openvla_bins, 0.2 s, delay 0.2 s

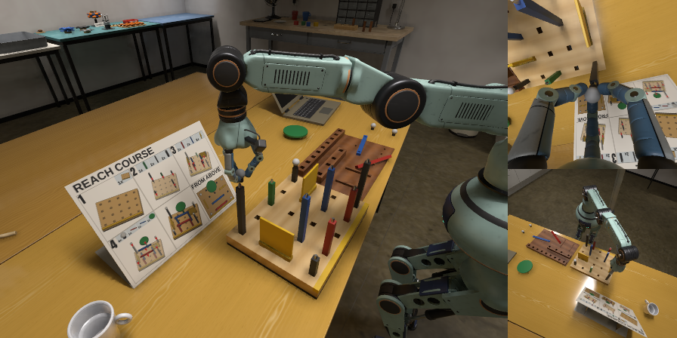R -33 11 676, 7 82 57, -99 14 -8, 18, tips 0 -17 145, 15 9 145, -14 9 146. Base. Camera 1373, -1 -81 -58

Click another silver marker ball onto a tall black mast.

126 128 128 130 126 131 6 128 128 128 128 128 128 128 128 128 128 128 128
